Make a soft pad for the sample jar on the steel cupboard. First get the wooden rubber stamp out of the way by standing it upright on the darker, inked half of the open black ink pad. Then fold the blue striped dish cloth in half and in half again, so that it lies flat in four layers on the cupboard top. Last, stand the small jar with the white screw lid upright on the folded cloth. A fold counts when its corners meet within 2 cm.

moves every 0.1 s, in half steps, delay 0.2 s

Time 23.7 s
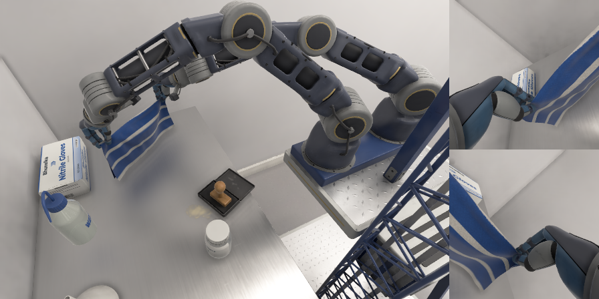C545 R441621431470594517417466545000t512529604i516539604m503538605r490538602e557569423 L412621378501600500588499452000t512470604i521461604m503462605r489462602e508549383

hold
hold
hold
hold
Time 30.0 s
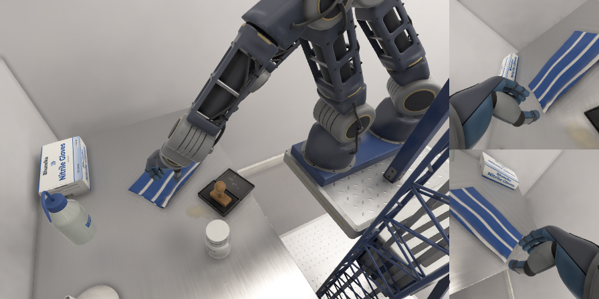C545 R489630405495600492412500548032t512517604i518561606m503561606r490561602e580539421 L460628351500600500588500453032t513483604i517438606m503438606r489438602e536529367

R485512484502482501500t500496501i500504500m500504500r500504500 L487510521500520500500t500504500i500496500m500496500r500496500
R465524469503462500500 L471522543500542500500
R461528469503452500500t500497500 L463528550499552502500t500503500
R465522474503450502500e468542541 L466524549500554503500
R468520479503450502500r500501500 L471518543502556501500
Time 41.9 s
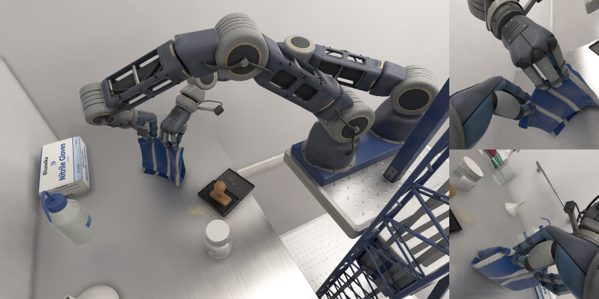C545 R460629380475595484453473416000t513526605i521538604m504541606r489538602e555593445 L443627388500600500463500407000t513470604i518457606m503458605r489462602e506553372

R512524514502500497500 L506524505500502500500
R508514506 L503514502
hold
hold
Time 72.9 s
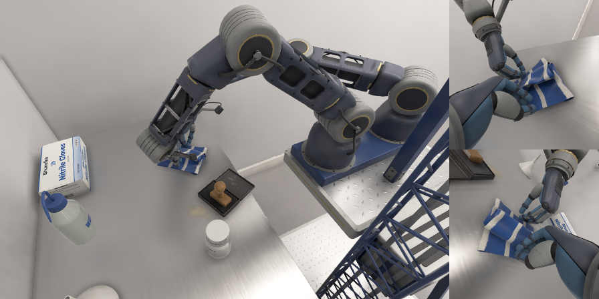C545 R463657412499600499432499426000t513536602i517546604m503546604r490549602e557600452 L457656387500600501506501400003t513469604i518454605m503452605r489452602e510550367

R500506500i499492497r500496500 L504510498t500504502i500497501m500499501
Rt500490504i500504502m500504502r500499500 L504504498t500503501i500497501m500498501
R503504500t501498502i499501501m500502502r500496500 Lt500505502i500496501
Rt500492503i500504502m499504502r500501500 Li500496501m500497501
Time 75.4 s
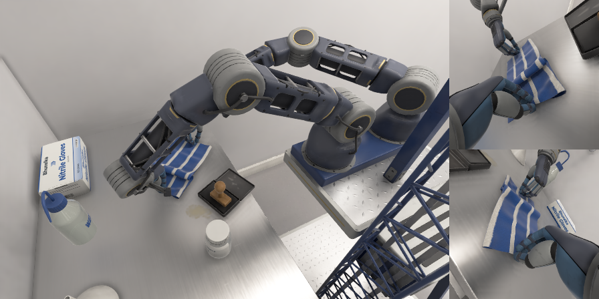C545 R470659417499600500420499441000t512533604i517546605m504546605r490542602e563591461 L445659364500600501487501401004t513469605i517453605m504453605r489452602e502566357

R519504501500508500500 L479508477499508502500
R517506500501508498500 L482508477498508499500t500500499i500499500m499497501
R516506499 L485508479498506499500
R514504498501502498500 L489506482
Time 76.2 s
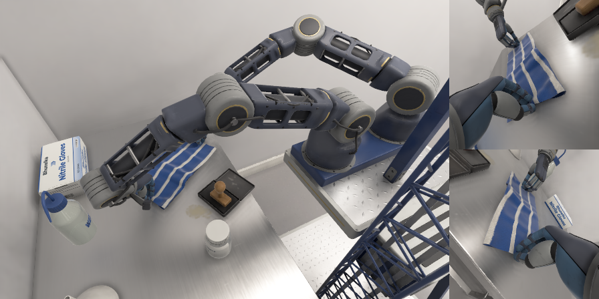C545 R474659417498600500415499447000t512533604i517547605m504546605r490542602e566584462 L438659357500600501479501402004t513468604i517452605m503452605r489454602e498576355

Lt502488495i500507498
Li499506498
Lt501490496m500502500r500501500
Lt501492497i499505498
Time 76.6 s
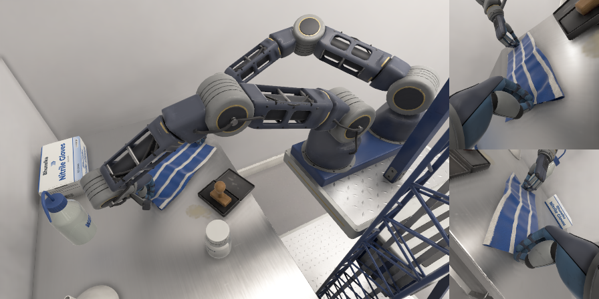C545 R474659417498600500415499447000t512533604i517547605m504546605r490542602e566584462 L438659357500600501479501402000t512463602i517454604m504454604r489456602e498576355

Li500504498
R506494499t500497501i500503501m500503501r499502501e502502504 L502496497500502500500t501496498i500502499m500499500r500498500
R504480498t500490501i501510501m499510501r499511501e505494504 L504480495t501508501i500493501m500490501r500489501
R502460497500492500500t500483501i500516501m500516501r500521501e505496506 L505458496500506500500t500520502i500484501m500484501r500485500
R502442494500478500500t500483500i500515500m500516500r500516500e504508511 L504440498500516500500t500523502i500483501m500486501r500483500
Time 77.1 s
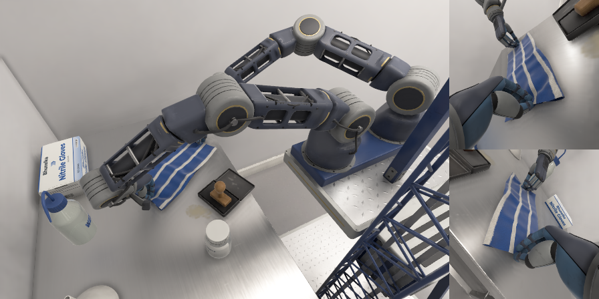C545 R474658417499600500415499447004t512532604i517549605m504548605r489544603e566584462 L438659357500600501479501402000t512463602i518453604m504454604r489455602e498576355

R499438494500468500500r501509499 L502436501500522500500m500488500
R496440495500464500500r500506499 L505440504500526500500m500494500r500492500
R498446493500466500500 L506446505500524500500
R498454493498474499500 L505454506500518500500
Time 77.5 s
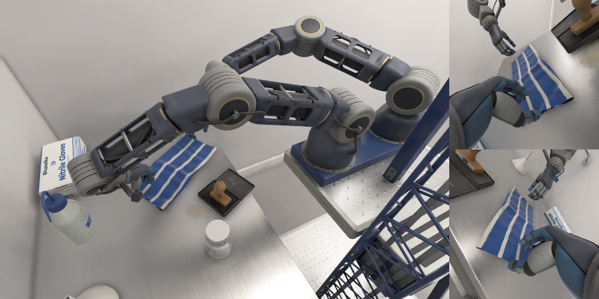C545 R474647416499600500426499433038t512514605i518565606m504565605r489561602e567586464 L439647357500600501467501406037t513485604i518436605m504437605r489437602e499573356

R501468496500484500500 L504468505500512500500
R502484497
L503496500
hold
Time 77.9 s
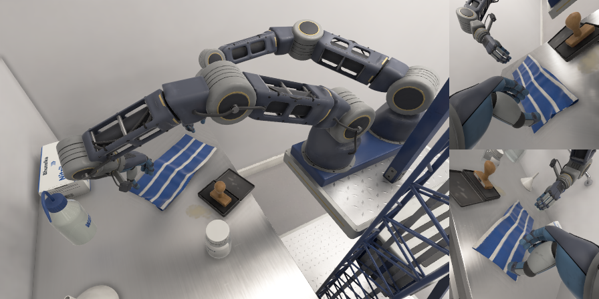C545 R473638415499600500438499422040t512513605i518565606m504566605r489565602e565587462 L439638358500600501455501411040t512487604i518435605m504435605r489434602e499571358

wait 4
L503500500
hold
R503498500
hold
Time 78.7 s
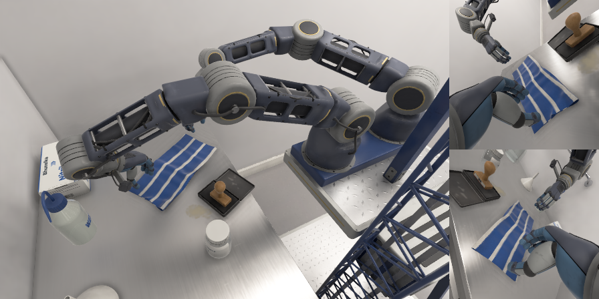C545 R473638415499600500438499422040t512513605i518565606m504566605r489565602e564587461 L439639358500600501456501410040t512487604i518435605m504435605r489434602e499571358

R500500493 L504498505
R493508465500496500500 L508504533
R487514436502494501500 L510510564
R488514419502492501500 L509512579500502500500
R487512413500490503500 L508514583
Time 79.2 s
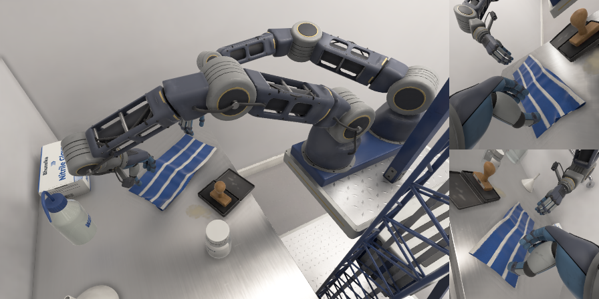C545 R471640408499600500440499420040t512513605i517565606m504566605r489565602e561588457 L440640366500600501456501410040t512487604i518435605m504435605r489434602e500568362

R487514413502490504500 L511518583500502500500
R486520418503490502500e472526440 L515526578e498486543
R483534428502490501500 L521534565
R483548443500494503500 L523542549499502502500
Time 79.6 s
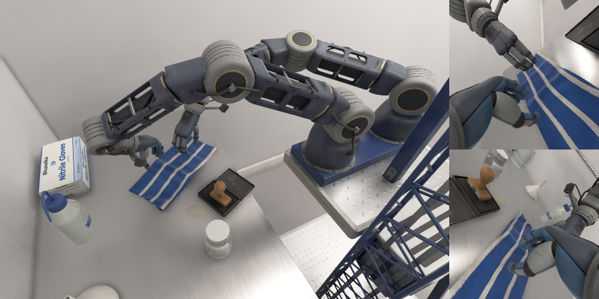C545 R468643392497600501445499416040t512513605i518565606m504566605r489565602e556590447 L442644382501600501454501411040t512487604i518435605m504435605r489434602e500564368

R487552463500496503500 L520546530
R494552481 L515548516
R499544492 L508542506
R501532496 L502530501
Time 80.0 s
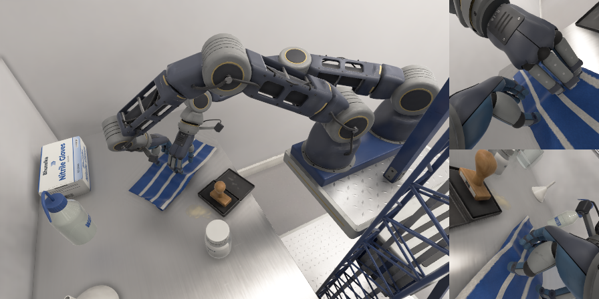C545 R464655381497600501449499414040t512513605i518565606m504566605r489565602e551600435 L446655391500600500454500411040t512487604i518435605m504435605r489434602e499564374

R501516498 L503514500
hold
Rt501501500
Li500499500
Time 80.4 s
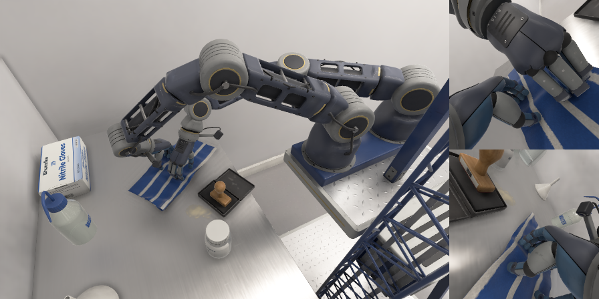C545 R464659380496600501449499414040t512512605i518565605m504566605r489565602e551602434 L446659392500600500454500411040t513487604i517435605m504435605r489434602e498566374

Rt501506500i500495500m500495500r500495500 Lt500494500i500504500m500504500r500505500
Rt500506500
Ri500495500m500495500r500495500 Lt500495500i500504500m500504500r500505500
Rt500505500i500495500m500495500r500495500 Lt500496500i500504500m500504500r500506500
Rt500505500i500495500m500495500r500495500 Lt500496500i500504500m500504500r500506500
R504508498i500495500m500495500r500495500 L501504498i500504500m500504500r500506500
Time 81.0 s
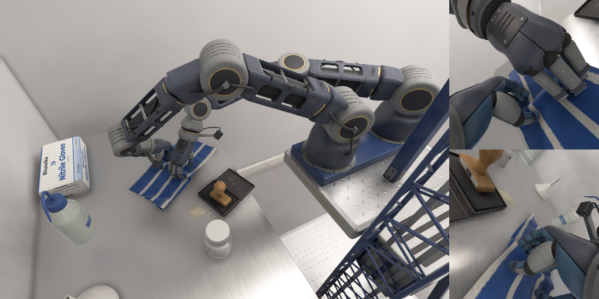C545 R464659380496600501449499414031t512516605i517560605m504560605r489560602e551602434 L446659392500600500454500411032t512484604i517439605m504439605r489440602e498566374

R503510500t501505500i500495500m500495500r500495500 Lt500496500i500504500m500504500r500506500
Rt501505500i500495500m500495500r500495500 Lt500496500i500504500m500504500r500506500
Rt501506500i500495500m500495500r500494500 Lt500496500i500504500m500504500r500506500
Rt501506500i500495500m500495500r500495500 Lt500501500i500504500m500504500
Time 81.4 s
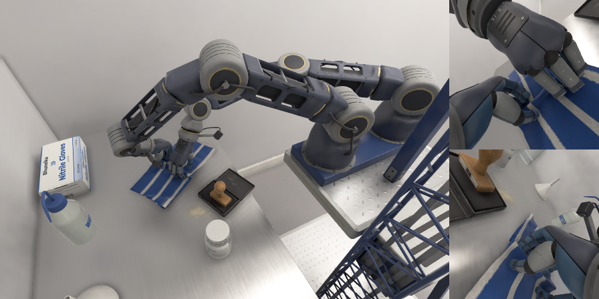C545 R464659380496600501449499414023t512519605i517555605m504555605r489555602e551602434 L446659392500600500454500411025t512481604i517443605m504444605r489446602e498566374

Rt501506500i500495500m500495500 Li500504500m500504500
Rt501507500 Li500504500m500504500
Rt501507500 L501504498i500503500m500504500
Rr500498500 Li500503501
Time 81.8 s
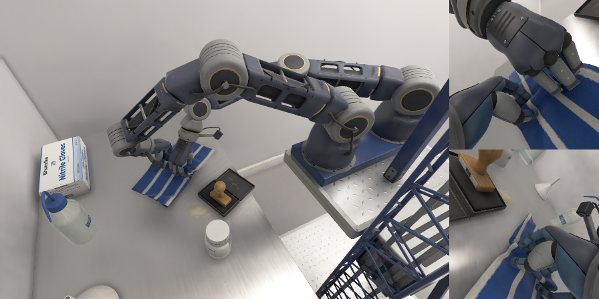C545 R464659380496600501449499414013t512524605i517549605m504549606r489548602e551602434 L446659392500600500454500411019t512479604i517448605m504449605r489452602e498567374

Rt502515495i500491497m500495498r500492500 Lt501492499i500502499m500501500r500502500
Rt503524490i499485494m500491496 Lt502479494i500509496m500504498r500503500
R504510498t503519492i499488495m500493497 L502506497t503468487i499515492m500508496r500503500
Rt503514495i500492497m500495498 Lt503472486i499515493m500508496r500503500
